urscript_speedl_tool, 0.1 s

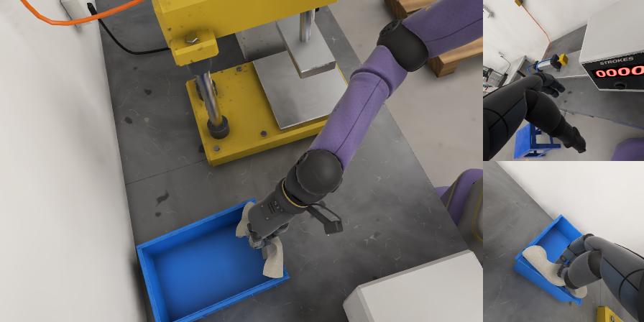R -27 741 215, -1 100 1, -94 -1 -35, 0, tips 17 40 102, 26 50 106, 7 50 106. L 460 642 51, 4 100 7, 48 -8 88, 83, tips 17 11 104, 26 -92 107, 7 -92 107. Camera 868, -10 89 45, 99 11 0

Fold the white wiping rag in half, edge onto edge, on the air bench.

speedl(in_tool([-0.005, -0.097, 0.072, 0.00, 0.00, 0.00]), a=5) # right
rq_move(255) # right
set_thumb([0.000, 0.000, 0.000]) # right
set_index([0.000, 0.000, 0.000]) # right
set_middle([0.000, 0.000, 0.000]) # right
speedl(in_tool([0.000, 0.000, 0.000, 0.00, 0.00, 0.00]), a=5) # left
rq_move(0) # left
set_thumb([0.000, 0.000, 0.000]) # left
set_index([0.000, 0.000, 0.000]) # left
set_middle([0.000, 0.000, 0.000]) # left
